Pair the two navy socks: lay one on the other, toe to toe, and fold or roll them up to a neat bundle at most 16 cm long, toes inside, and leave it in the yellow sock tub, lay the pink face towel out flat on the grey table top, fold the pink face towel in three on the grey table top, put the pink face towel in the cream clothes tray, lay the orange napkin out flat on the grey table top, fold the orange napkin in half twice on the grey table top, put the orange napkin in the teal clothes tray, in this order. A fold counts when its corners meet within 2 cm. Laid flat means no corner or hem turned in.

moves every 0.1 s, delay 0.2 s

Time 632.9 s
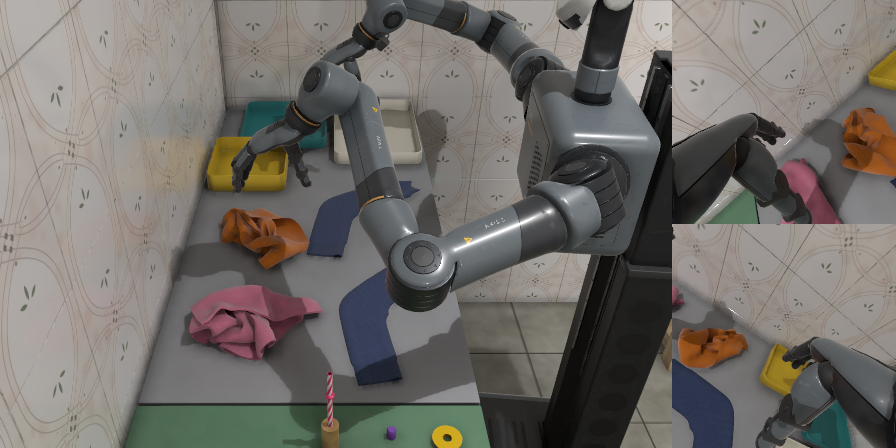C535 R498662598501600501400501510096t517487622i529606624m506607625r482607621e595641641 L470663509500600500600500491096t517513622i529394623m506393625r482393621e528654431

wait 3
Re502496500 L500501500e501497499
R500501500e503492500 Le502495498
Re503491501 Le503494497
Re503490501 Le503493497
Re504488501 Le503492497
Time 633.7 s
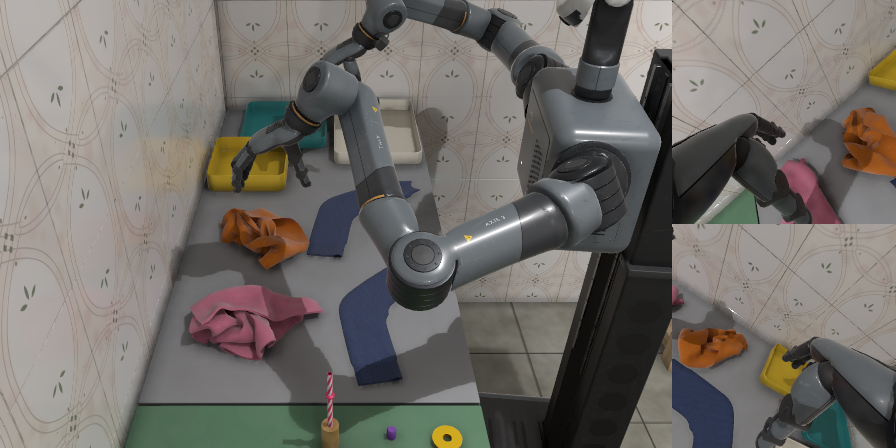C535 R498663599501600501400501510096t517487622i529606623m506607625r482607621e596638641 L470663509500600500600500491096t517513622i529394623m506393625r482393621e529653430

Re504487500 Le504491497
Re504486500 Le504490497
Re504485500 Le504489496
Re503486500 Le504490497
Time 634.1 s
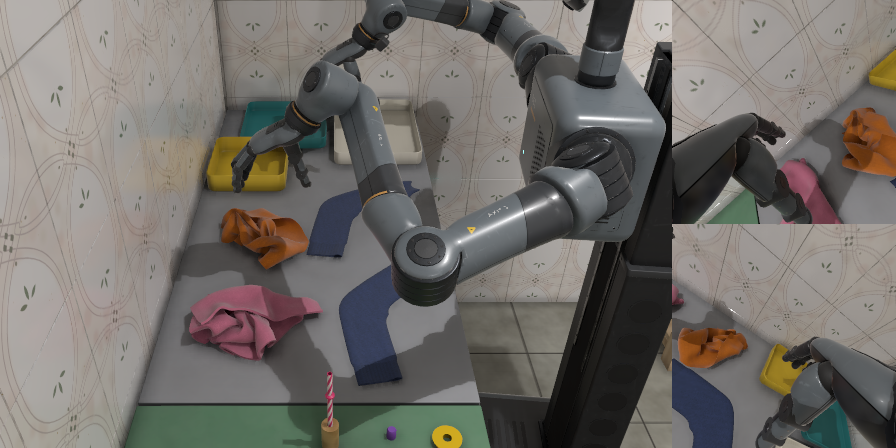C535 R498662599501600501400501510096t517487622i529606623m506607625r482607621e598633642 L470663509501600500600500491096t517513622i529394623m506393625r482393621e531648429

Re503486500 Le504489497
Re503486500 Le504489497
Re502487500 Le504490498
Re502488500 Le504490498
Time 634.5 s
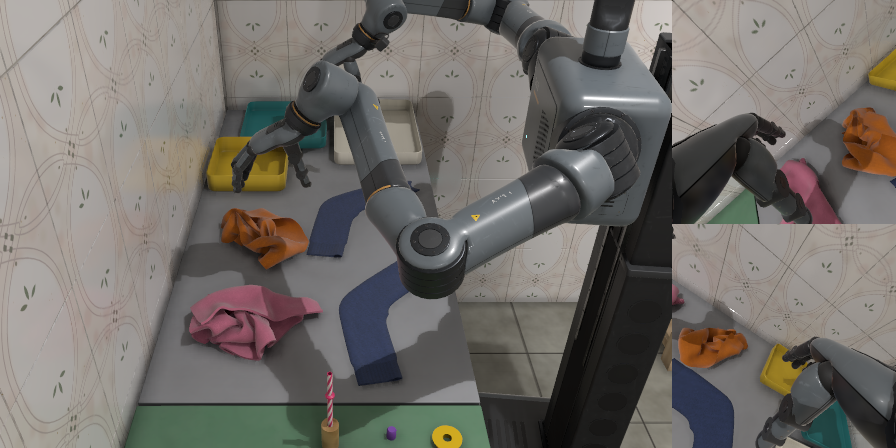C535 R498662599501600501400501510096t517487622i529606623m506607625r482607621e599626642 L470663509500600500600500491096t517513622i529394623m506393625r482393621e532644428

Re502488500 Le504489498
Re502487500 Le504488498
Re502487500 Le504488498
Re501488500 Le504489498
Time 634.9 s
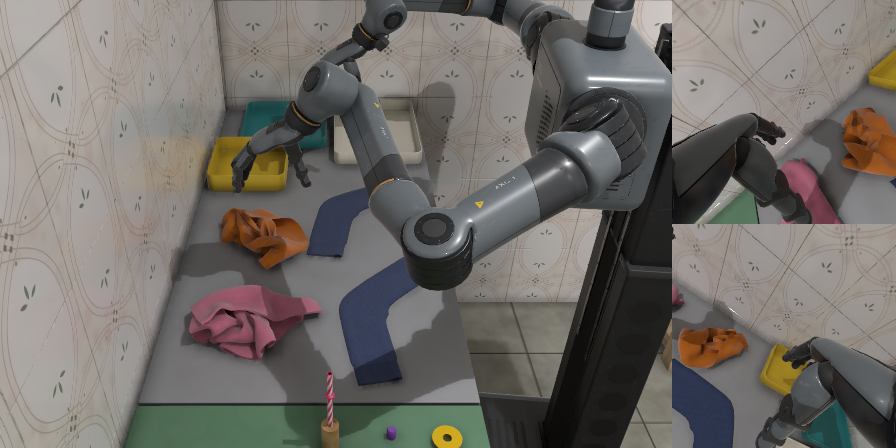C535 R498663599501600501400501510096t517487622i529606623m506607625r482607621e600621642 L470663509500600500600500491096t517513622i529394623m506393625r482393621e534639427

Re501489499 Le504490499
R500499500e501490499 L500499500e504489499
hold
Re501495500 Le502495499
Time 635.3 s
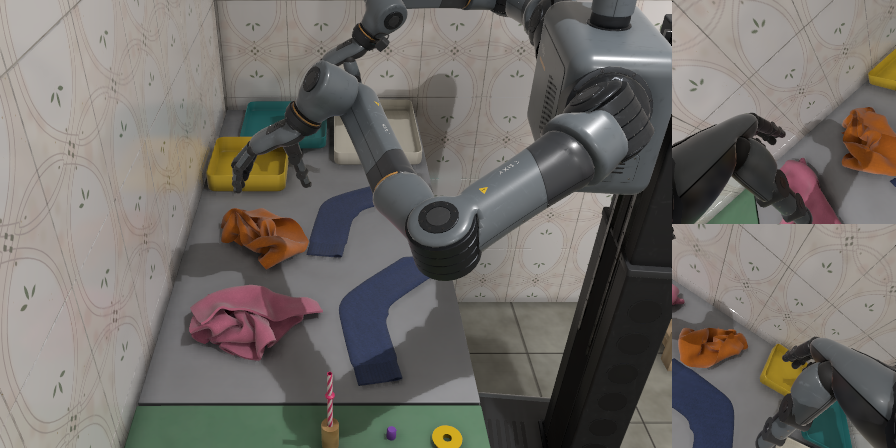C535 R498663598501600501400501510096t517487622i529606623m506607625r482607621e600616642 L470663509500600500600500490096t517513622i529394623m506393625r482393621e535634426

hold
hold
hold
hold
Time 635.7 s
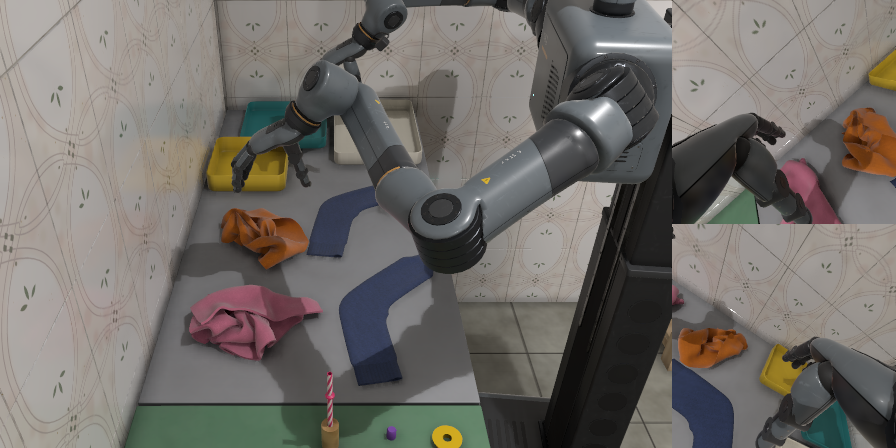C535 R498663599501600501400501510096t517487622i529606623m506607625r482607621e600615641 L470663509500600500600500491096t517513622i529394623m506393625r482393621e536633426

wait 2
R501499499
R501500495497501500500
R502501489493501500500
R504502482488502499500e502504500
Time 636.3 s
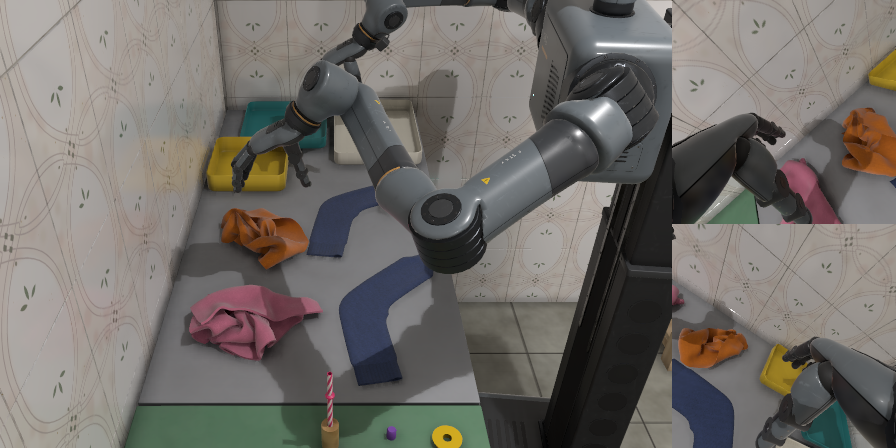C535 R499662598501600499401501510096t517487622i529606623m506607625r482607621e600615641 L470663509500600500600500491096t517513622i529394623m506393625r482393621e536633426

R505501476483504498500
R506500470478505498500e504506499
R507497465472507497500
R508493462468509496500e507510498
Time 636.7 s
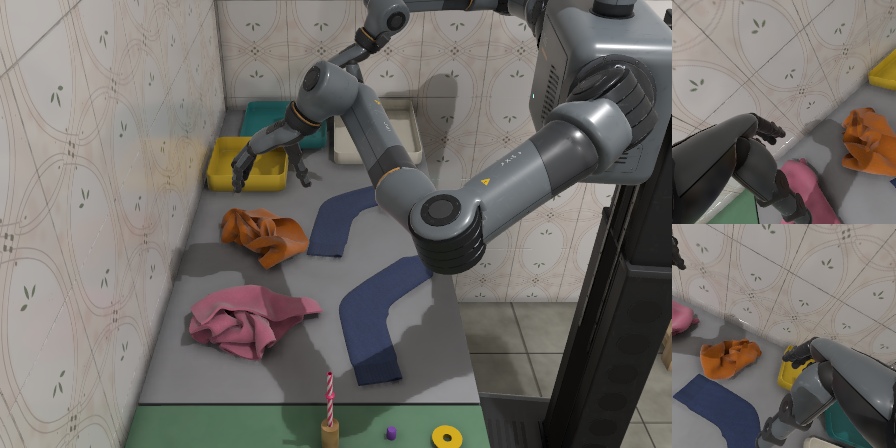C535 R501663587502597475401506514096t517487622i529606623m506607625r482607621e601618641 L470663509500600500600500491096t517513622i529394623m506393625r482393621e536633426

R507487461464512494500e508510499
R506480462460514492500e509512498
R503474467456517490500e511515497
R500468475453520487500e513515496
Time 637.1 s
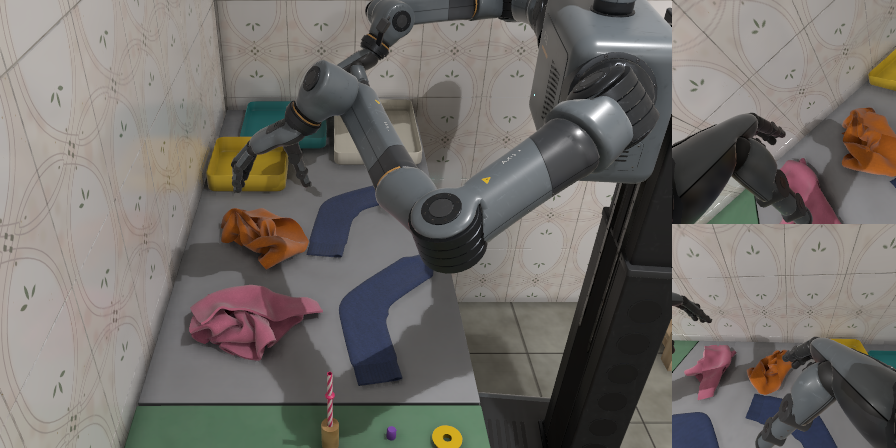C535 R504657569502571429406526523096t517487622i529606623m506607625r482607621e605622641 L470663509500600500600500491096t517513622i529394623m506393625r482393621e536633426

R496465485450522485500e515516495
R491464498447524482500e516516495
R486467513445526479500e517517494
R482473528444527476500e519517493
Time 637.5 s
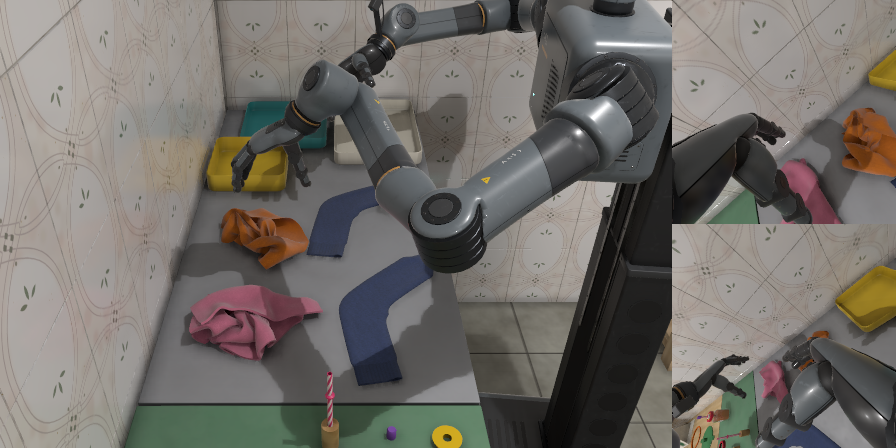C535 R501640561482507402424563518096t517487622i529606623m506607625r482607621e611628639 L470663509500600500600500491096t517513622i529394623m506393625r482393621e536633426

R480483542442529474500e521517491
R481497555441530472500
R486514564441531470500e524515490
R492531569441531469500
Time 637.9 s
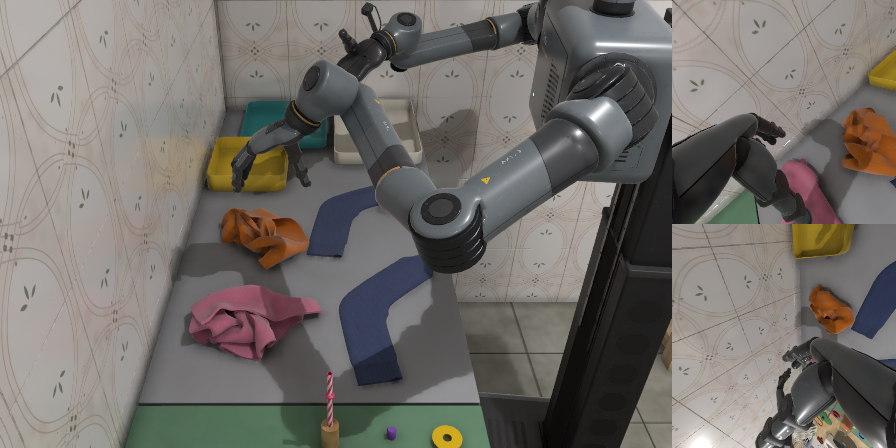C535 R492631579436452440455587478096t517487622i529606623m506607625r482607621e619635636 L470663509500600500600500491096t517513622i529394623m506393625r482393621e536633426

R500548568441532469500
R510562564442532469500
R522572556443532469500
R532577545445532469500e525504487
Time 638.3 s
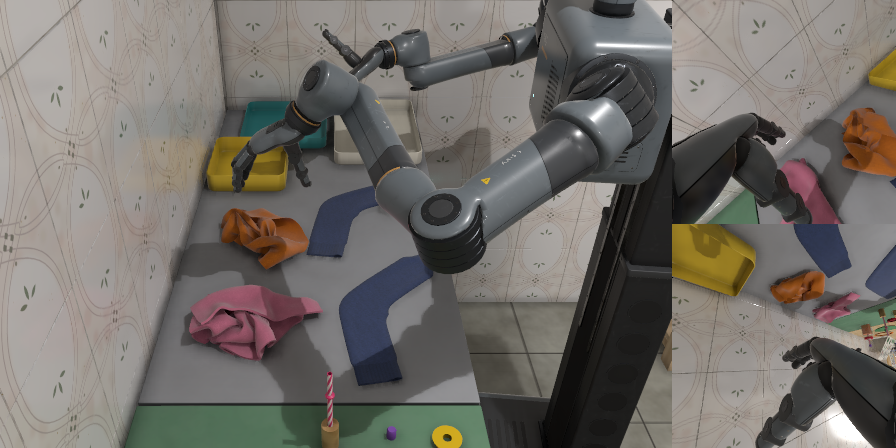C535 R490650610405472517469560426096t517487622i529606623m506607625r482607621e630640631 L470663509500600500600500491096t517513622i529394623m506393625r482393621e536633426

R538573533449532471500
R541562521454531473500e520507486
R541548512459529474500e517508487
R540537501462525476500e515507487
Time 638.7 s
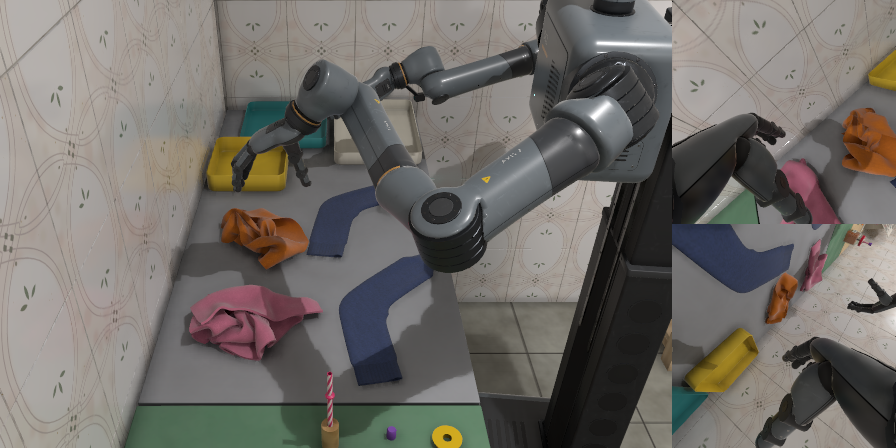C535 R506683627427541554446514417096t517487622i529606623m506607625r482607621e640642626 L470663509500600500600500491096t517513622i529394623m506393625r482393621e536633426

R539531491465522477500e513506488
R538525484469519479500e511506489
R536519479473516480500e510505490
R532513478476513482500e508503491
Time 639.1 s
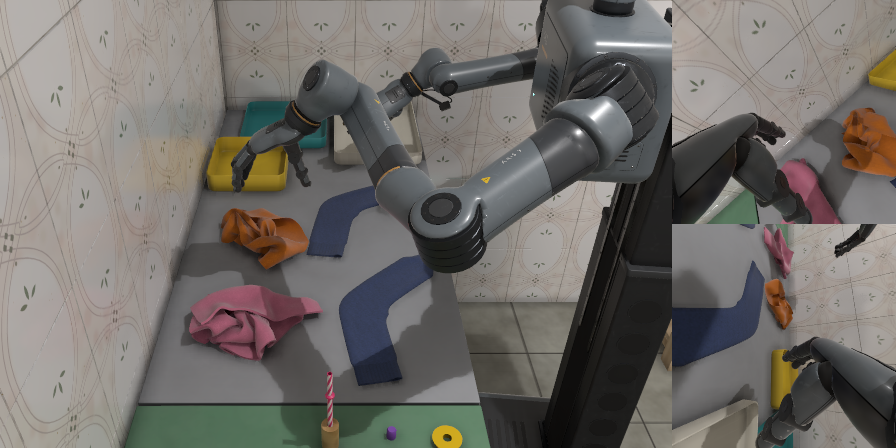C535 R527700623470589535421497439096t517487622i529606623m506607625r482607621e646645620 L470663509501600500600499491096t517513622i529394623m506393625r482393621e536633426

R527508479479510485500e507502492
R523505480482507487500
R519503483486505490500e504502496
R514501487490504492500
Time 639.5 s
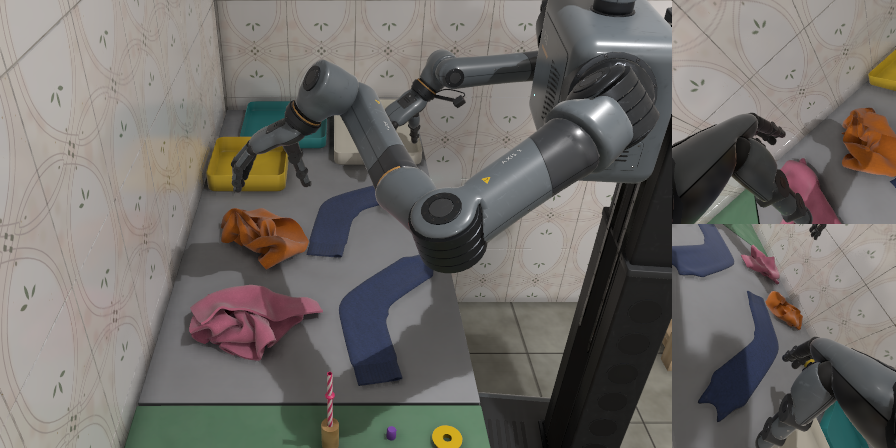C535 R538703614492599511413499451096t517487622i529606623m506607625r482607621e650645617 L470663509500600500600500491096t517513622i529394623m506393625r482393621e536633426

R508500492494502495500
R504500497497501497500
hold
R500500500
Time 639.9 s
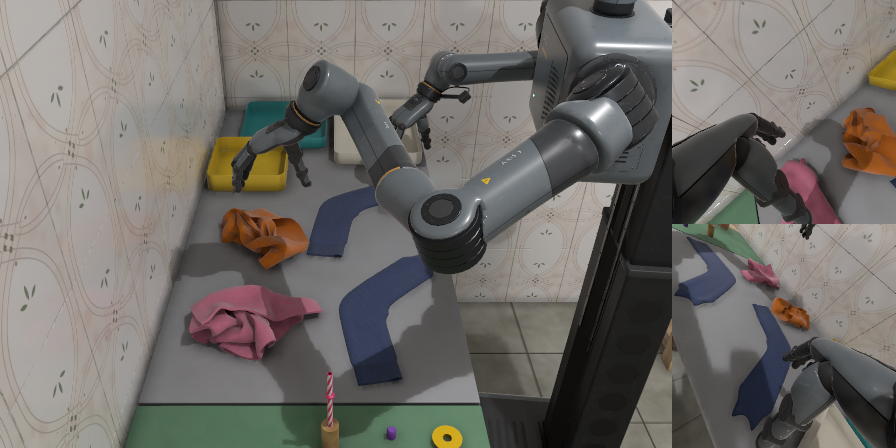C535 R542704610501600501411501454096t517487622i529606623m506607625r482607621e651646616 L470663509500600500600500491096t517513622i529394623m506393625r482393621e536633426

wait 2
Rt500505501i499495501m500494500r500495500 L501500501500502500500t500495501i499505501m500506500r501506500
Rt500510502i499489501m500489500r501489500 L503500504500504500500t500489502i499511501m500511500r501511500
Rt500510501i499489501m500488500r501488500 L504500507500506500500i499511501m500512500r501512500
R500501500t500512500i499488500m500488500r501489500 L505500509500508500500t500488500i499512500m500512500r501512500
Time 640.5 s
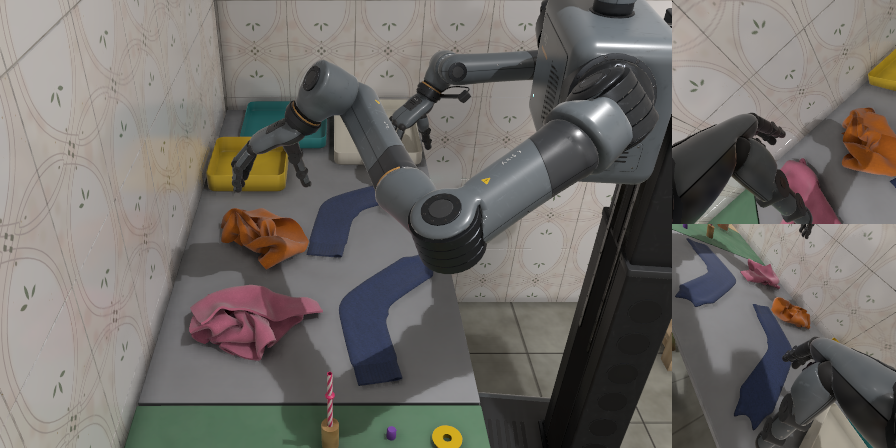C535 R542704610501600501411501454096t517490623i529603624m506604625r482604621e651646616 L470663509500600500599500489096t517510623i529397624m506396625r482396621e536633426

Rt500512500i499488500m500488500r501488500 L507502511500511500500t500489500i499512500m500512500r501512500
Rt500512500i499489500m500488500r501488500 L508504513500513500500t500490500i499511500m500512500r501512500
R500501500t500505500i500499500m500499500r501493500 L509506513500514500500t500493500i500499500m500506500r501506500
R500502499t500514500i500495500m500497500r500495500 L509507513500514500500t500491500i500503500m500501500r500505500
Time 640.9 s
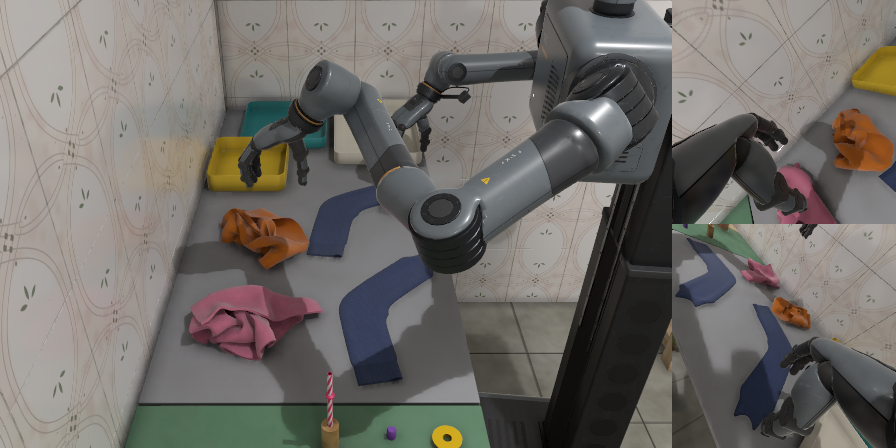C535 R542704610501600501411501454066t517505624i527586625m506588625r484588621e651646616 L473663513500600500597499475066t517495624i527414625m506412625r484412621e536633426

R500502499t500504500m500496500r500497500 L509508513501514500500t499500500m500502500r500502500
R500502500t500503500i500496500m500495500r500497500 L509509514501515500500t500497500m500504500r500503500
R500503500t500502500i500498500m500499500 L509510513500515500500t500499500i500501500m500501500
R500503500t500513498i500493499m500497499 L509511513500515500500t501487499i500506500m500503500
